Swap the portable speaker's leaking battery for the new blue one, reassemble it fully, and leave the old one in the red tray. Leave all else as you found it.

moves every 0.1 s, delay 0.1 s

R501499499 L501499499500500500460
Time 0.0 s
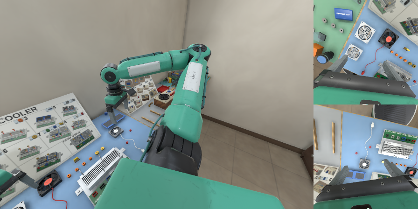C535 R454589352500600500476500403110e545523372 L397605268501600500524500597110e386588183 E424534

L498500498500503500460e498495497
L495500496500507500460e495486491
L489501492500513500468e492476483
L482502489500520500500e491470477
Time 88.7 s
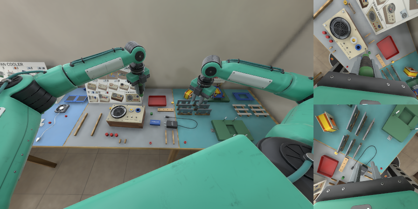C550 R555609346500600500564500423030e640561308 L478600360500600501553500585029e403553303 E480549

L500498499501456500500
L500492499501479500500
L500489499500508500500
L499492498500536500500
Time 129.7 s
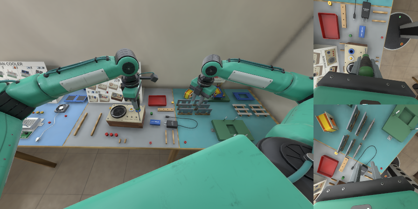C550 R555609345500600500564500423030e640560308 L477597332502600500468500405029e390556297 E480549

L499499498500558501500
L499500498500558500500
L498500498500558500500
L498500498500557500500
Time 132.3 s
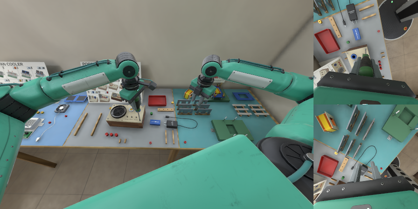C550 R555609346500600500564500423030e640561309 L476600332502600500462501408029e390559297 E480549

L500503500500441500500
L499503500500442499500
L499503500500442499500e500502500
L499503499500442499500
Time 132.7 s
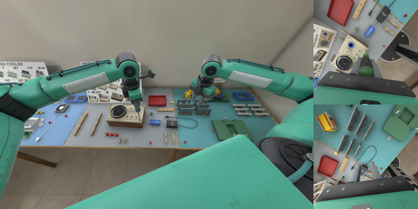C550 R555609346500600500564500423030e640561309 L477600333501600501545501411029e390558297 E480549

L499503499500441500500
L499503499500441500500e501499501
L498503499500441499500
L498503499500442499500
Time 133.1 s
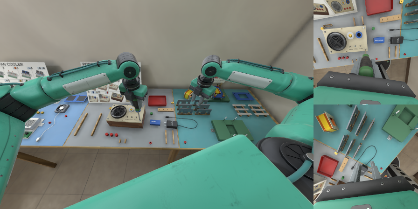C550 R555609346500600500564500423030e640561309 L476600333500600502597500477029e390557297 E480549

L498503498500442500500
L498503498500442500500e502500501
L498503498500441500500
L498502498500446500500
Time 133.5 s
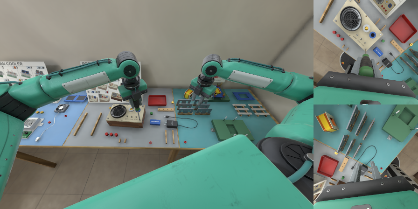C550 R555609346500600500564500423030e640561309 L476600333499600501574500567029e390557297 E480549

L499496498500467500500
L499491498500493500500
L500490499500523500500
L500495499500545500500e502497501
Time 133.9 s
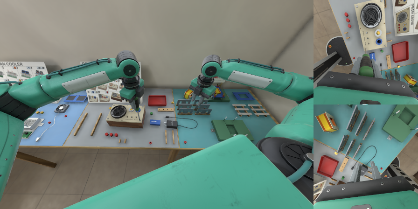C550 R555609345500600500564500423030e640561308 L476598333499600501545500589029e390557297 E480549

L500498499500555501500e500498500
L500499499500557501500
L501499499499557500500
L501499499499557500500
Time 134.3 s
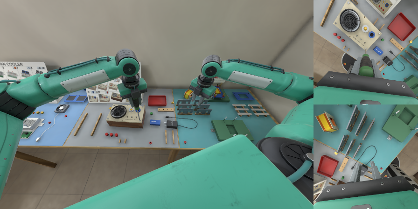C550 R555609345500600500564500423030e640561308 L476597333499600502594500535029e390556297 E480549

L500499498500558500500
L500499498500558500500e500500500
L500499498500557500500
L500499498500558501500
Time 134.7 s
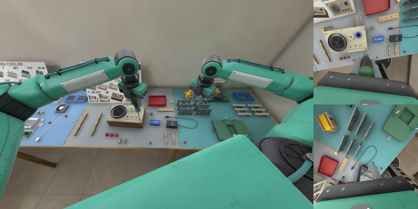C550 R555609345500600500564500423030e640561308 L476597333501600501588500452029e390557297 E480549

L500499497500557501500
L500499497500558500500
L500499498500558500500
L499499498500558500500e502500501
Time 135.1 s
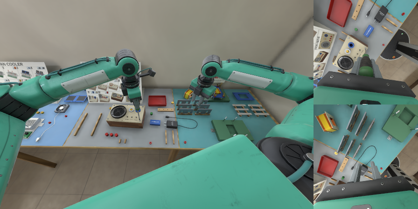C550 R555610345500600500564500423030e640561308 L477597332501600500520500402029e390558297 E480549

L499499498500558500500
L499499498500557500500
L499499498500557500500
L498500498500557501500
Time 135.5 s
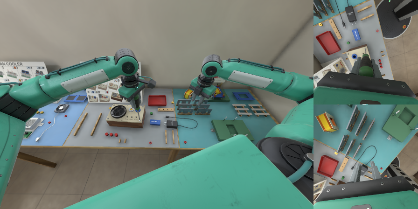C550 R555609345500600500564500423030e640561308 L477597332502600499431500428029e390559297 E480549

L498500498500558501500e502500501
L499500498500558500500
L499500498500557500500
L498500499500553500500
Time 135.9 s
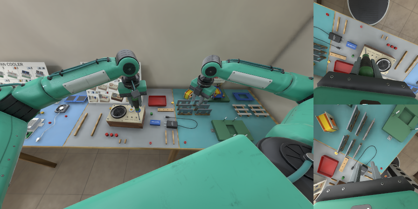C550 R555610345500600500564500423030e640561308 L476598332500600498400500495029e391560297 E480549

L498499499500534500500
L499499499500513500500
hold
hold
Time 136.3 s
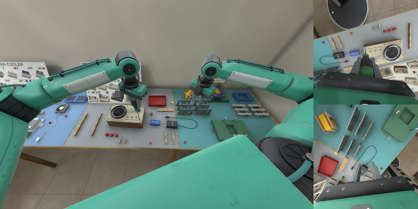C550 R555610345500600500564500423030e640561308 L476598332499600499411500545029e391560297 E480549

L500500498
L500502498
L500505498
L499507498500496500500
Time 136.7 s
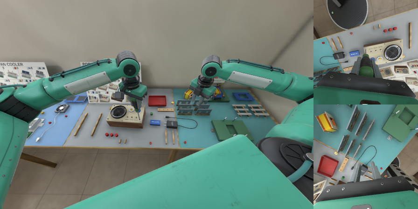C550 R555610345500600500564500423030e640561308 L476599332499600499411500545029e391561297 E480549

L499505499500476500500e500501500
L500503498499455499500
L500503498499444499500
L501503498500442500500e500503500
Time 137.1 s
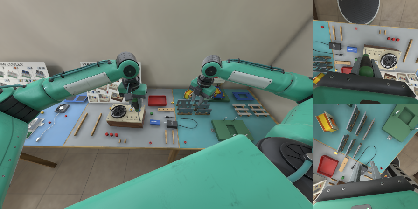C550 R555609346500600500564500423030e640561308 L476600332501600499400500491029e390561297 E480549

L501503498500441500500
L500503499500441499500e500500500
L500503499499442499500
L500503499499442499500
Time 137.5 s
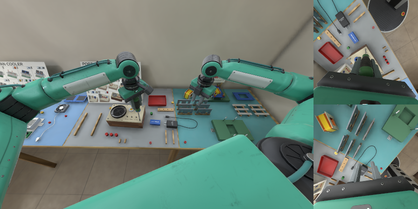C550 R555609346500600500564500423030e640560309 L476599332501600500434501425029e390560297 E480549

L500503499500442500500
L500503499500441499500
L499503499500441499500
L499503500499441499500e500500500
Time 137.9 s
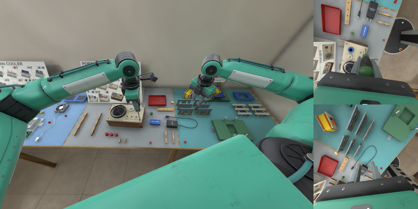C550 R555609346500600500564500423030e640561309 L477599333501600502515501401029e390560297 E480549

L499503500499442499500
L499503499500442500500
L499503499500442500500
L499503499500441499500
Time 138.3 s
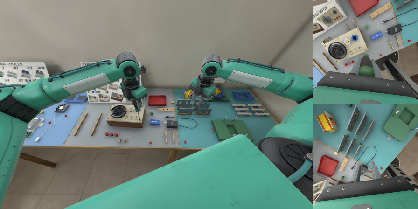C550 R555609346500600500564500423030e640561309 L477599333500600502584501446029e390560297 E480549

L498503499500441499500e500501500
L498503498500442499500
L498503498500441499500
L498503498500442499500
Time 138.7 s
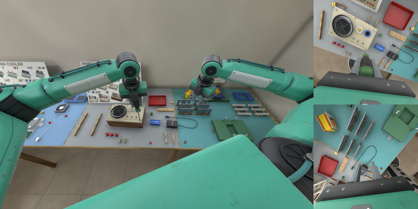C550 R555609346500600500564500423030e640561309 L476599333499600502595500530029e391560297 E480549

L499503498500442499500e500496500
L499502498500446499500e498482500
L499496498500466500500
L499491498500493500500
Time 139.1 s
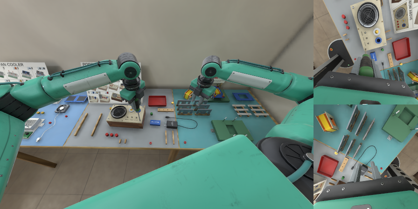C550 R555610346500600500564500423030e640561308 L476599333499600501543500590029e390556297 E480549

L500490499499523500500
L500495499499546500500
L500498499500555500500
L500499499500557500500
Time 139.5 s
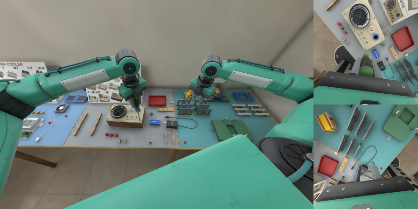C550 R555609345500600500564500423030e640561308 L476597333499600501584500554029e390556297 E480549

L500499499500557500500e500501500
L501499499500558500500
L501499498500558501500
L500499498500557501500
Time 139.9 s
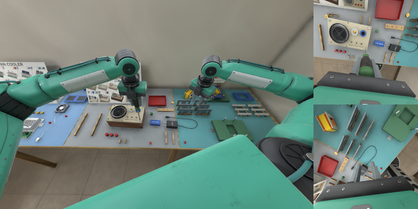C550 R555610345500600500564500423030e640561308 L477597333500600502596500471029e390557297 E480549

L500499498500557500500
L500499498500558500500e499500500
L500499497500558500500
L500499497500557501500
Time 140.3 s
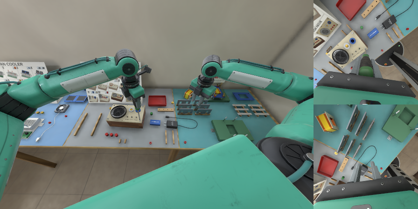C550 R555609345500600500564500423030e640560308 L477597333502600501550500413029e390557297 E480549

L500499498500557501500
L499499498500558500500
L499499498500558500500
L499499498500557500500e502500501
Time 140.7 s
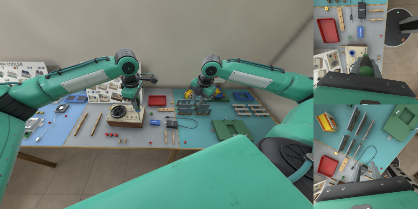C550 R555609345500600500564500423030e640561308 L477597332502600500457500410029e390558297 E480549

L499499498500557500500
L498499498500557500500
L498500498500558501500
L498500498500558501500
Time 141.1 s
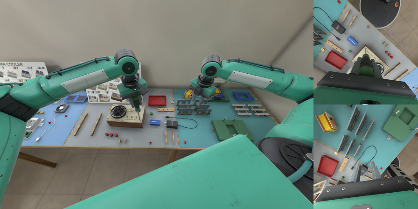C550 R555609345500600500564500423030e640561308 L476597332501600499407501463029e390559297 E480549

L498500498500558500500
L499500499500553500500e502499501
L499500499500533500500
hold
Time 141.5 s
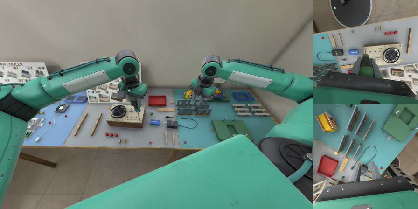C550 R555609345500600500564500423030e640561308 L476598332499600499409500540029e391559297 E480549

L499499499500502500500
hold
hold
L500504498
L499509498500496500500
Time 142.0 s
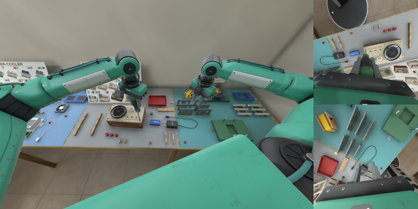C550 R555609345500600500564500423030e640561308 L476598332499600499411500545029e391559297 E480549

L499507498500477499500
L500503498500456499500
L501503498500446500500e502501501
L501503499499444500500
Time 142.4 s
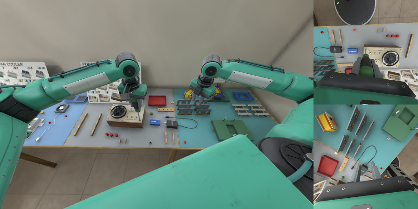C550 R555609346500600500564500423030e640561308 L476600332500600499401500513029e390561297 E480549

L500503499499443499500
L500503499500443499500
L500503499500443499500e500500500
L500503499500444500500
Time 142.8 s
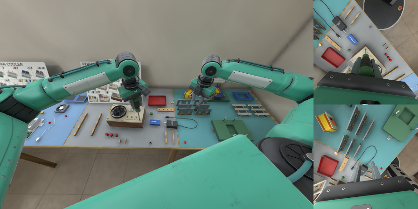C550 R555609346500600500564500423030e640561308 L476600332501600499424501435029e390561297 E480549

L500503499500444500500
L500503499500443500500
L499503500500443499500
L499503500500443499500e500500500
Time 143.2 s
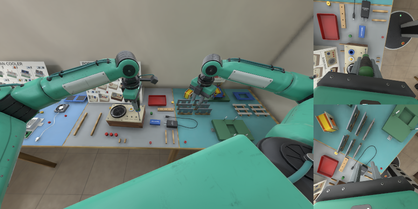C550 R555609346500600500564500423030e640560309 L477599333501600501497501400029e390560297 E480549

L499503500500443499500
L499503499500444500500
L499503499500444500500
L498503499500443499500
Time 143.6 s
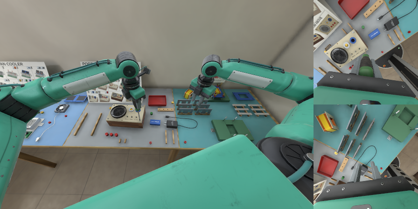C550 R555609346500600500564500423030e640561309 L477599333501600502572501430029e390560297 E480549

L498503499500444499500e500501500
L498503499500444499500
L499503499500443499500
L499503498500443500500
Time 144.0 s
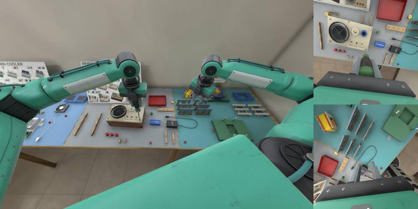C550 R555609346500600500564500423030e640561309 L476599333500600502598500517029e391560297 E480549

L498503498500444500500e502500501
L498502498500444499500
L498502498500443499500
L498502498500447500500
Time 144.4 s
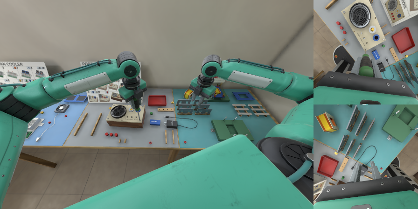C550 R555609346500600500564500423030e640561308 L476599333499600501562500579029e391560297 E480549

L499502498500466500500
hold
hold
hold
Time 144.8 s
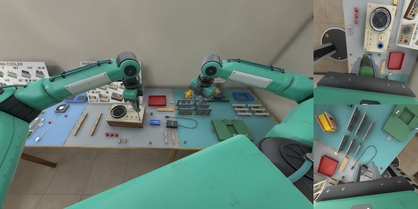C550 R555609346500600500564500423030e640561308 L476599333498600500516500599029e391561297 E480549

L499495498500502500500e499486500
L499489498500508500500e498475499
L497488499500527500500e496484498
L494492500499547500500e497496498
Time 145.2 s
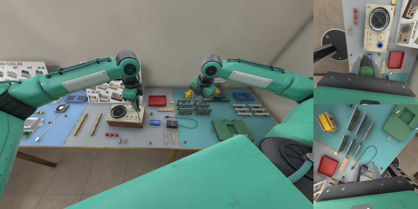C550 R555609345500600500564500423030e640561308 L476597332498600500521500598029e391555297 E480549

L488496500499556500500e491502495
L484498501500557500500e488504493
L479499501500557500500e486502491
L475501500499557501500e481505488
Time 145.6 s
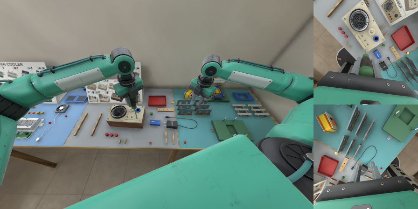C550 R555610345500600500564500423030e640561308 L471596333499600501583500556029e387555295 E480549

L472499501500557501500e480505487
L470499501500557500500e479504485
L468499501499557500500e479503484
L467498501499557501500e479501483
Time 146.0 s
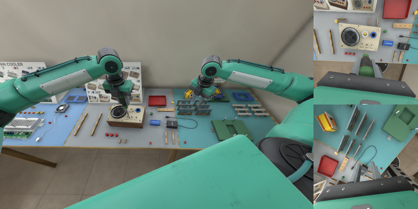C550 R555610345500600500564500423030e640561308 L460596334500600502597500474029e378557289 E480549

L466499501500557501500
L466499501500557500500
L467499500500557500500
L469499500500557500500
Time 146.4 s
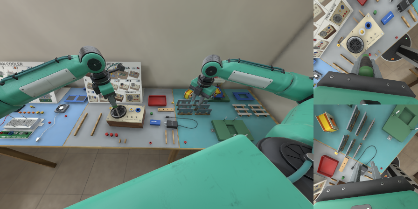C550 R556609346500600500564500423030e640561308 L444596336502600501535500406029e367558279 E480549

L471499500500558501500
L474499500500558501500e489498488
L478500499500558501500
L482499499499557500500
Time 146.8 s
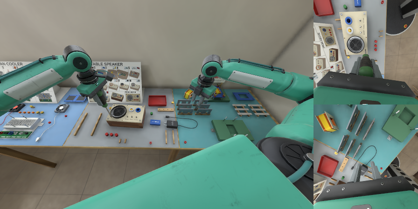C550 R556609346500600500564500423030e641560308 L433595336502600500461500408029e364558275 E480549

L488499499499557500500
L493501499500557500500
L496501498500557500500e499500498
Re499497502 L498501498500553500500e501498500
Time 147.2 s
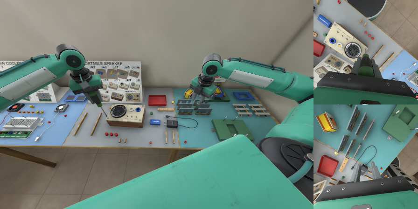C550 R556608346500600500564500423030e641560308 L428595336501600498405500469029e362559272 E480549

L499500499500533500500
L500501499500513500500
hold
hold
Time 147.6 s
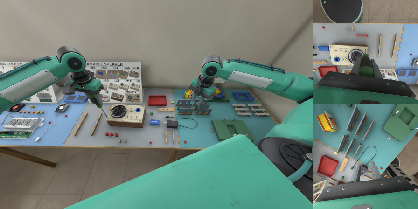C550 R556609346500600500564500423030e640561308 L427597336500600498402500520029e361559272 E480549

hold
L499499498
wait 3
L500503499
L499508498
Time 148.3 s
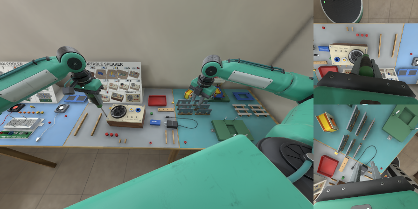C550 R556609346500600500564500423030e640561308 L427597336500600499402500520029e361560272 E480549

L499510498
L500509499500496500500
L500505499500475500500
L501502498500453500500
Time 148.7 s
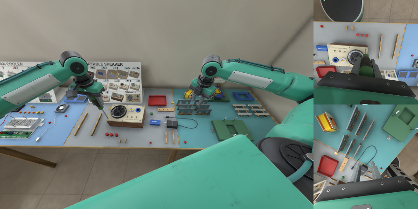C550 R556609346500600500564500423030e640561308 L427600337500600499401500513029e361561272 E480549

L501502498500443499500e500501500
L501502499500440499500
L500502499500440499500
L500502499500440499500
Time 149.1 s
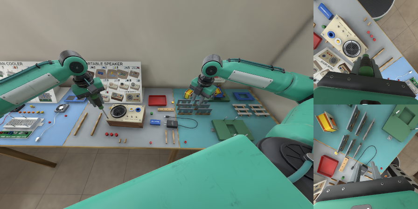C550 R556609346500600500564500423030e640561308 L428600337501600499424500435029e361561272 E480549

L500502500500441499500e500502500
L500502500500440499500
L500502500500440500500
L500502500500439500500e501502501
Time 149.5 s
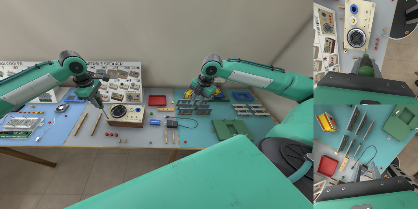C550 R556609346500600500564500423030e640561308 L428600337502600501501501400029e361562272 E480549

L499502500500439499500
L499502499501440499500e500499500
L499502499501440499500
L499502499500440499500
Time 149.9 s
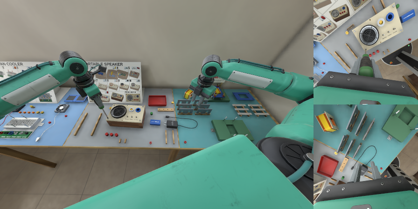C550 R556609346500600500564500423030e640560308 L428600338501600502578501438029e361561272 E480549

L498502500500439499500
L498502499500440499500e501500501
L498502498501441500500
L499502498501440500500
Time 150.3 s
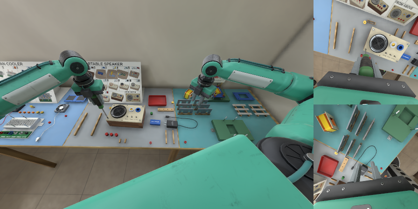C550 R556609346500600500564500423030e640561308 L427600338499600502598500521029e361562272 E480549

L498502498500439500500
L498502498500440499500
L498502497501441500500e500500500
L499501497501444500500
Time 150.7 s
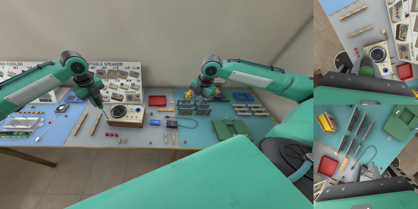C550 R556609346500600500564500423030e640561308 L426600337498600500545500589029e362563272 E480549

L499496498500465500500
L499491499500492500500e500488501
L500490499500523500500e499480500
L500494499500545500500e498488498
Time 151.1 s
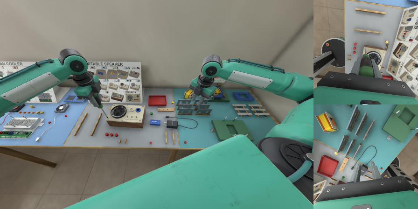C550 R556609345500600500564500423030e641561308 L427598337498600500520500598029e361558272 E480549

L500498499500555500500e500497500
L500499499499557500500
L500499500499558500500
L501499500499557500500
